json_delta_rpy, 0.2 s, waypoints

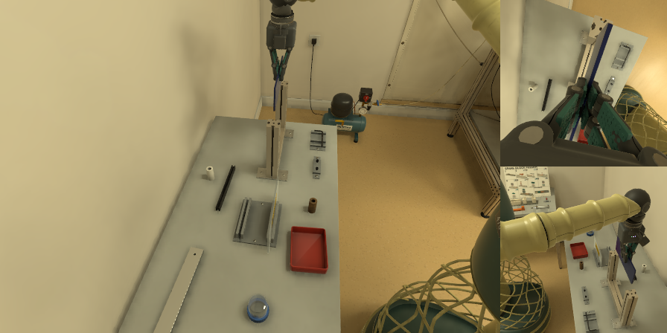R 780 -340 332, 1 1 -100, -98 -19 -1, 4. Base. Camera 530 510 799, 28 -65 -71, -93 -36 -3

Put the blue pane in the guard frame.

{"arm": {"position": {"x": 0.5, "y": -1.6, "z": -21.0}, "rotation": {"roll": -0.2, "pitch": -0.1, "yaw": 0.0}, "grip": 0.00}, "base": {"forward": 0.2, "left": 0.0, "turn_left": 0.0}}
